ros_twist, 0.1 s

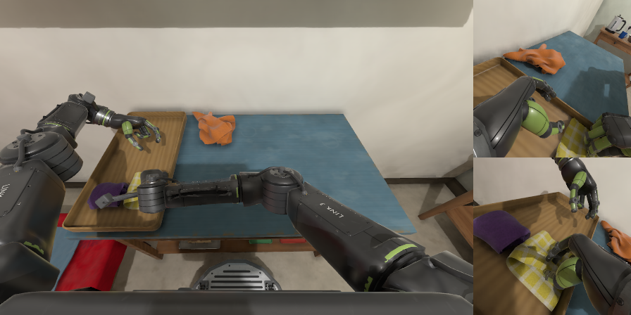R 378 298 786, 2 30 -95, 94 31 12, 15, tips 15 32 124, 24 62 125, 6 62 125, -10 41 65, -22 40 58. L 532 320 865, -57 -53 -63, -75 65 13, 50, tips 15 -15 124, 24 -79 125, 7 -79 125, -10 -40 66, -21 -39 60. Base. Head 0 51. Camera 99 4 1329, 62 0 -78, 0 -100 0

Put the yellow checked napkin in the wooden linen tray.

right_twist: {linear: {x: -0.009, y: 0.001, z: 0.000}, angular: {x: 0.07, y: 0.04, z: -0.19}}
right_gripper: {position: 0.021}
right_thumb: {thumb_x: 0.000, thumb_y: -0.018, thumb_z: 0.000}
right_index: {index_x: -0.001, index_y: 0.009, index_z: 0.001}
right_middle: {middle_x: 0.000, middle_y: 0.019, middle_z: 0.000}
right_ring: {ring_x: 0.000, ring_y: 0.000, ring_z: 0.000}
right_little: {little_x: 0.000, little_y: -0.006, little_z: 0.012}
left_twist: {linear: {x: 0.000, y: 0.000, z: 0.000}, angular: {x: 0.00, y: 0.00, z: 0.00}}
left_gripper: {position: 0.050}
left_thumb: {thumb_x: 0.000, thumb_y: 0.000, thumb_z: 0.000}
left_index: {index_x: 0.000, index_y: 0.000, index_z: 0.000}
left_middle: {middle_x: 0.000, middle_y: 0.000, middle_z: 0.000}
left_ring: {ring_x: 0.000, ring_y: 0.000, ring_z: 0.000}
left_little: {little_x: 0.000, little_y: 0.000, little_z: 0.000}
cmd_vel: {linear: {x: 0.000, y: 0.000}, angular: {z: 0.00}}
head: {pan: 0.00, tilt: 0.00}
